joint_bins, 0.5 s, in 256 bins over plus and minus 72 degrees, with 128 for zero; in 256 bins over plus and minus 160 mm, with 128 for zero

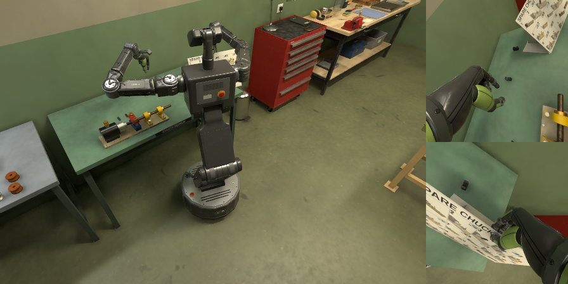R joints 89 28 -68 60 75 -99 21, 585 -215 1090, -46 -6 -88, 88 12 -47, 0, tips 17 38 124, 27 50 125, 5 50 125, -12 51 121, -27 50 109. L joints 104 85 -78 120 99 -74 7, 398 320 1156, 0 0 -100, -87 50 0, 13, tips 15 -27 124, 15 -67 125, 6 -43 74, -10 -40 66, -21 -39 59. Torso joints 469. Base. Camera -1180 378 1980, 67 -23 -71, -32 -95 0

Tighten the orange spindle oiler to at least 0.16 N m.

128 121 125 142 131 127 144 0 128 128 128 128 128 128 128 128 128 128 128 128 128 128 128 128 128 128 128 128 128 128 35 128 128 128 128 128 128 128 128 128 128 128 128 128 128 128 127 128 128 128
